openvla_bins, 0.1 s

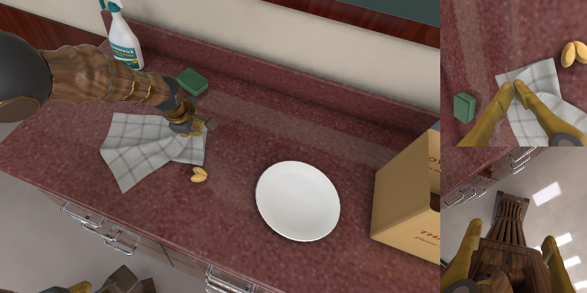R -172 243 346, -5 54 84, 39 79 -48, 100. L -65 -48 747, 22 29 93, -19 95 -25, 1. Camera 1574, 6 -53 -85

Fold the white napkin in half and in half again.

128 128 128 128 128 128 255 128 128 128 128 128 128 1
